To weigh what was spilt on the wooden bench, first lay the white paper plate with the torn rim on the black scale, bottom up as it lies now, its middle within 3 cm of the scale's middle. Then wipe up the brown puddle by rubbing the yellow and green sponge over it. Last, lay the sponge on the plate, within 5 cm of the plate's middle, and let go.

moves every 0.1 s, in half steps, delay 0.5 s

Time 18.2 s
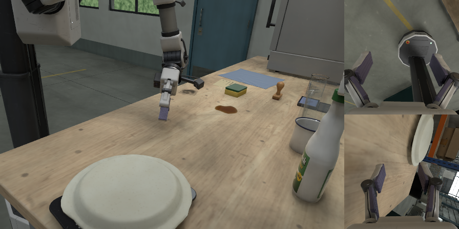C525 R500571406493553415503415447058e477470442 L488531604500600500519500402096e425430592

R556500579531472494500
R556500579533474495500
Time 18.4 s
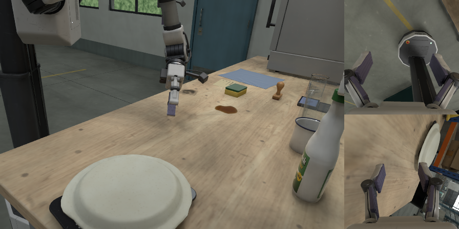C525 R506571414501561421507421439058e476466447 L488531604500600500519500402096e425430592

R556500579532474497500
R556500579532472497500
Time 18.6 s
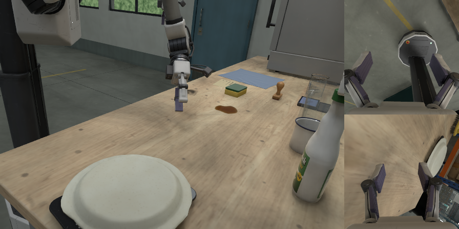C525 R514571423511571430514430430058e474461453 L488531604500600500519500402096e425430592

R556500577533472495500
R558498577533472495500
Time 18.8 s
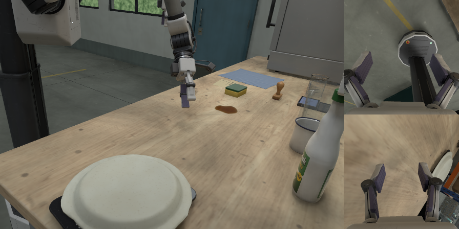C525 R520571431518577439520437425058e474459456 L488531604500600500519500402096e425430592

R556498577533472495500
R554498575531474494500
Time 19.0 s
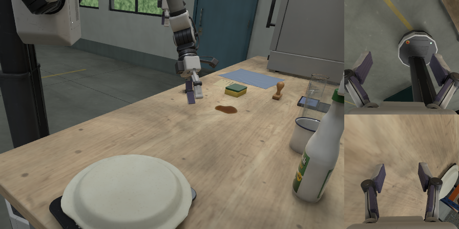C525 R526572439524583450526445421058e473458459 L488531604500600500519500402096e425430592

R543498562526478496500
R534498547520482496500
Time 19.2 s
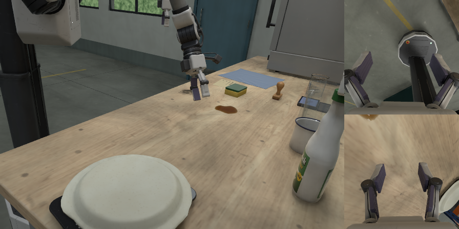C525 R530572445528587458531451419058e473458460 L488531604500600500519500402096e425430592

R527500540518484495500
R525500538516486497500
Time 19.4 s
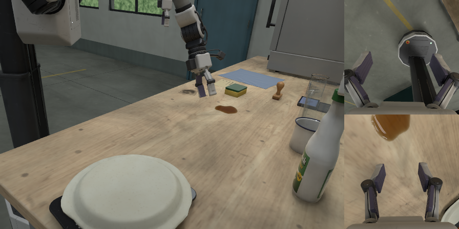C525 R538572455533591474540461417058e473459461 L488531604500600500519500402096e425430592

R527500538516486497500
R527500540516486497500
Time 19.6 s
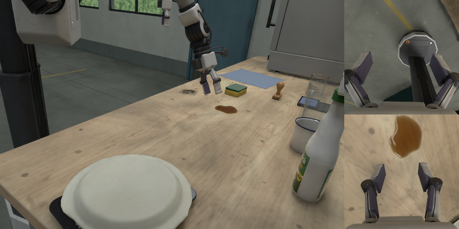C525 R543572462536592485546468417058e474460462 L488531604500600500519500402096e425430592

R525500540516486497500
R527498540516486497500
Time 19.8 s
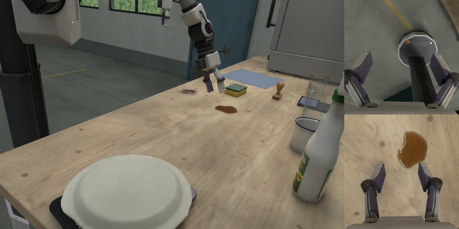C525 R546572466538592492551473418058e474461462 L488531604500600500519500402096e425430592

R536500553522482498500
R549500568528476496500
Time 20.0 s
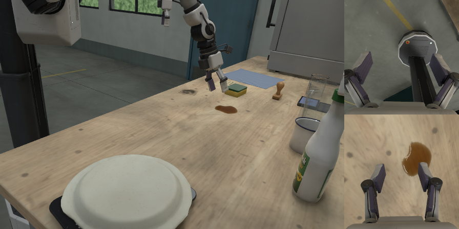C525 R549572470538592499554477419058e475463463 L488531604500600500519500402096e425430592

R556498577531474494500
R554496575531474494500
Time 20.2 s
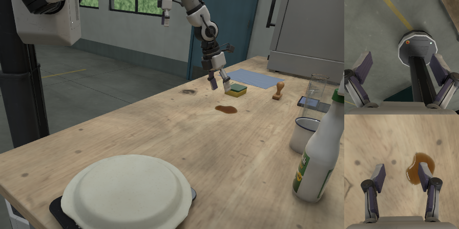C525 R551572473539592504557479420058e476464463 L488531604500600500519500402096e425430592

R545496564529476494500
R532496549522482496500
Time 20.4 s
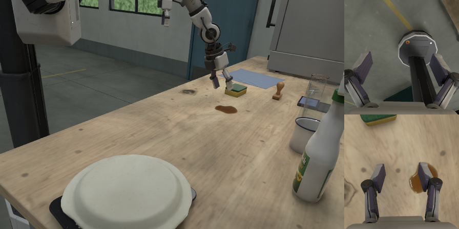C525 R554572478539591511561483422058e476466464 L488531604500600500519500402096e425430592

R516496527514490497500
hold
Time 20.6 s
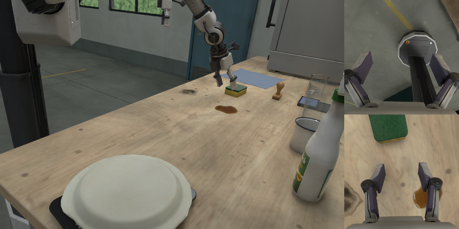C525 R562572487538589526569492428058e479474465 L488531604500600500519500402096e425430592

hold
hold
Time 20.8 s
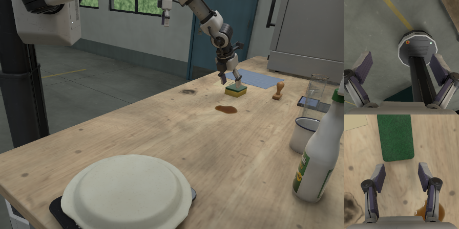C525 R566572493537586535573496432058e480477466 L488532604500600500519500402096e425430592

hold
hold
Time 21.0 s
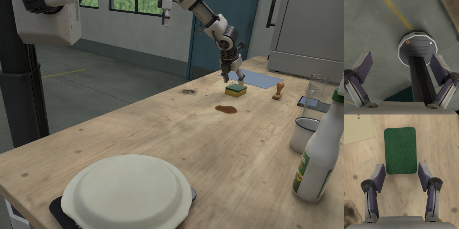C525 R569572497535583543577500436058e482483467 L488532604500600500519500402096e424430592

hold
hold
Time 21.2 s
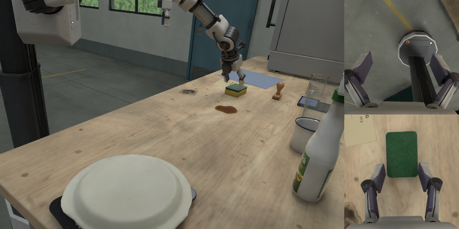C525 R569572498535582544578501437058e482485467 L488531604500600500519500402096e424430592

hold
R496498500500500498532
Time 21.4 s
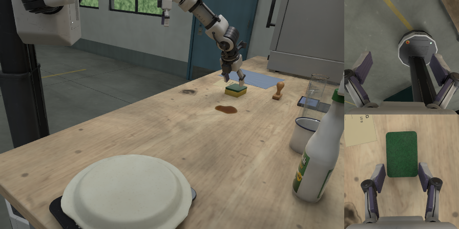C525 R569572498536582545578501437058e482485466 L488531604500600500519500402096e424430592

hold
hold
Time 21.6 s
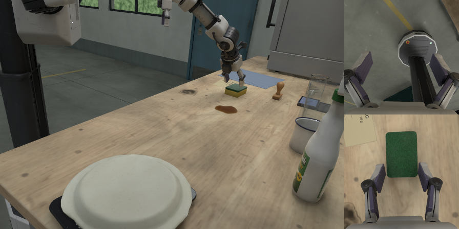C525 R569572498536582545578501437058e482485466 L488532604500600500519500402096e424430592

hold
hold
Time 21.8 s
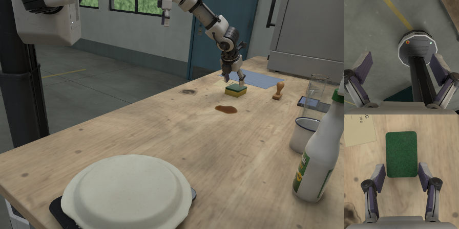C525 R569572498536582545578501437058e482485466 L488532604500600500519500402096e424430592

hold
R500506504
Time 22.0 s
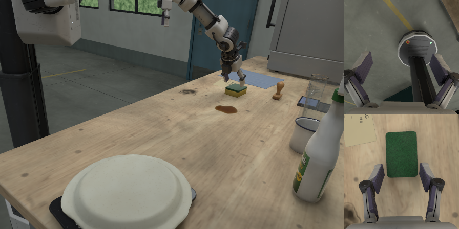C525 R569572498536582545578500437071e482485466 L488531604500600500519500402096e424430592

R505522510
R511532517
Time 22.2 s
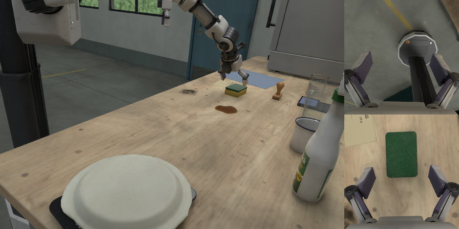C525 R569572498536582545578500437090e482485466 L488531604500600500519500402096e424430592

R513536519
R511532519
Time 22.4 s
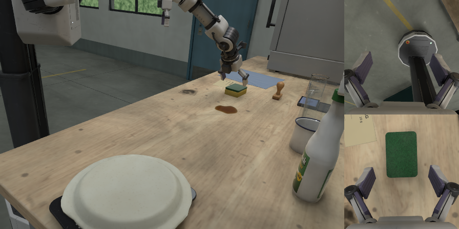C525 R569572498536582545578500437090e482485466 L488531604500600500519500402096e425430592

R507528515
R503516508
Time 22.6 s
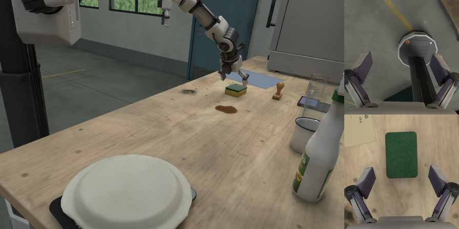C525 R570573498536582545578500437090e482486467 L488531604500600500519500402096e425430592

R498506504
hold
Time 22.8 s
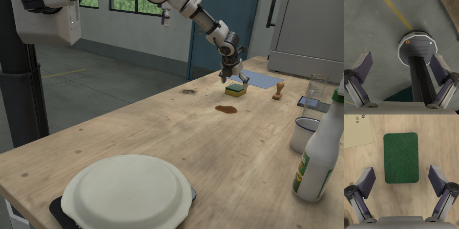C525 R572577500536582545578500437090e483491468 L488531604500600500519500402096e425430592

hold
hold
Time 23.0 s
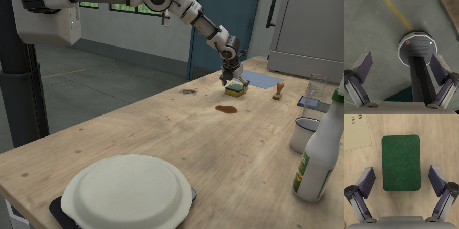C525 R573581502536582545578500437090e484499470 L488532604500600500519500402096e424430592

R496498500498500500500
R496498500498500500460
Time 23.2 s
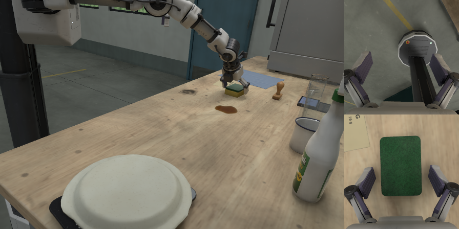C525 R574582503536582545578500437090e484501470 L488532604500600500519500402096e424430592

R494496500500500500460
R494496500500500498460
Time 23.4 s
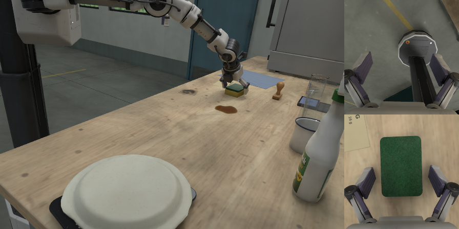C525 R574582503536582545578500437090e484501470 L488531604500600500519500402096e424430592

R494496498500500498466
R494498500500500500500
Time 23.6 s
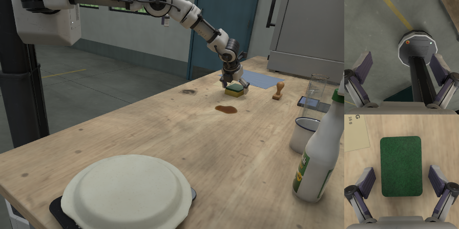C525 R574582503536582545578500437090e484501470 L488531604500600500519500402096e424430592

hold
hold
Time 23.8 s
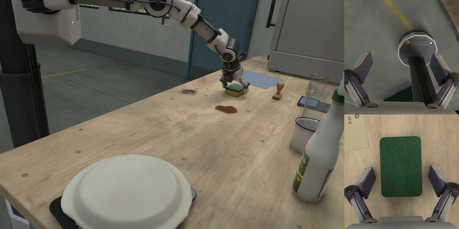C525 R574582503536582544578500437078e484501470 L488532604500600500519500402096e424430592

R496502500500500500496
hold
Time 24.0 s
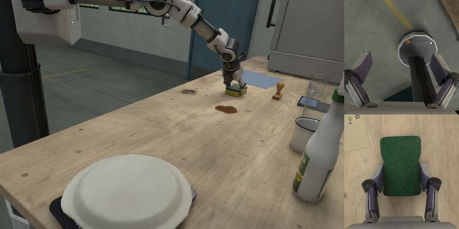C525 R574582503537582544578499437048e484500470 L488531604500600500519500402096e425430592

hold
R494474498
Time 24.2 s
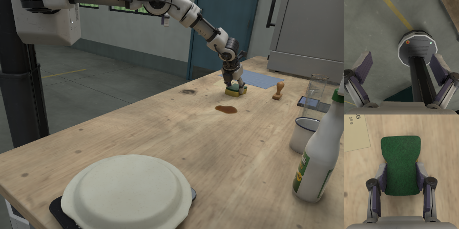C525 R573582503537582544578499437047e484500470 L487531604500600500519500402096e425430592

R492450495500502500500
R494444496500508500500
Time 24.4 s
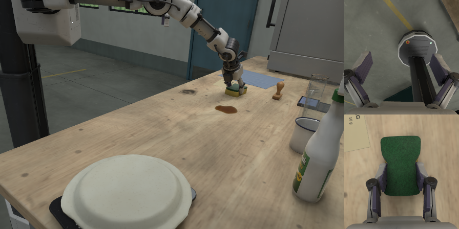C525 R574582503536582544578500437046e484500470 L488532604500600500519500402096e425430592

R492460499500516500500
R494480502500526500500
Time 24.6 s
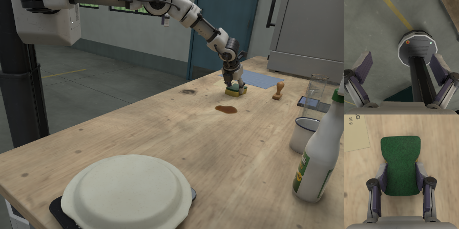C525 R574582503537582544578499437046e484500470 L488531604500600500519500402096e425430592

R498494502500534500500
R498500502500536500500
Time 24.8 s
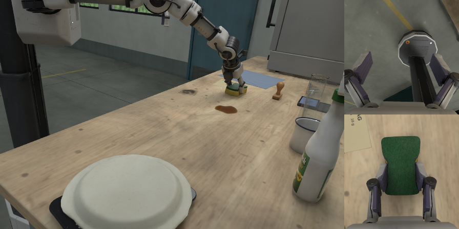C525 R574579503537582544577500437045e484498470 L488532604500600500519500402096e425430592

R496502500500538500500
R493502493500538500500
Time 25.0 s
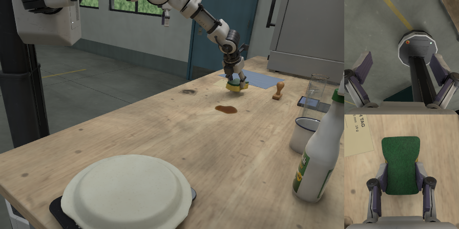C525 R573574502538582543575500434045e483492470 L488532604500600500519500402096e425430592

R487502487500538500500
R483502481498538502500
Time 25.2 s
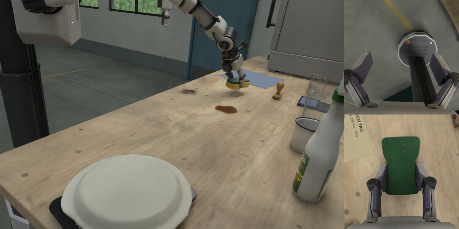C525 R573572502544582537565500424045e482486472 L488531604500600500519500402096e424430592

R482500478498538500500
R484502479500532500500
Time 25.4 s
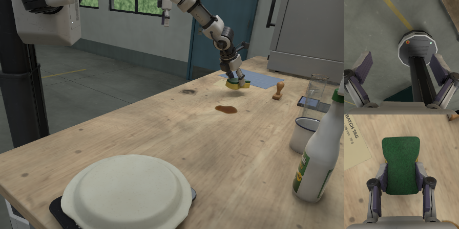C525 R573573502548582531554500416045e481484474 L488532604500600500519500402096e425430592

R483500481500524500500
R485500481500520500500
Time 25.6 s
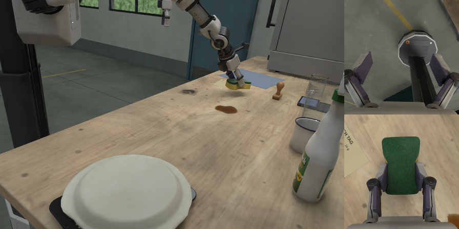C525 R573573502551582526545500411045e481483475 L488532604500600500519500402096e425430592

R485500481500518500500
R484502479500520500500
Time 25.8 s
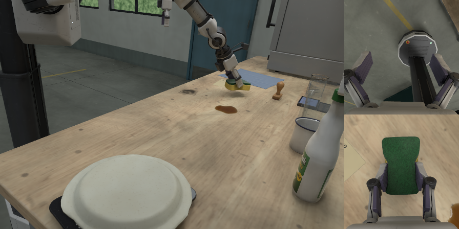C525 R571573500554582518533500405045e480481477 L488531604500600500519500402096e424430592

R482500478500520500500
R482500478500520500500
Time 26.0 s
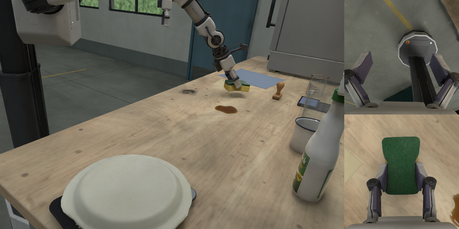C525 R570574498556582513522500403045e479479478 L488531604500600500519500402096e425430592

R480500474498522500500
R471504462498528502500
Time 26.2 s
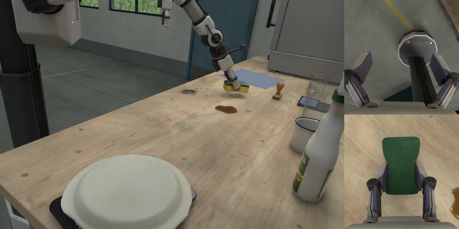C525 R569574496557582509516500401045e479478479 L488532604500600500519500402096e425430592

R462502451500534500500
R456502442500538500500
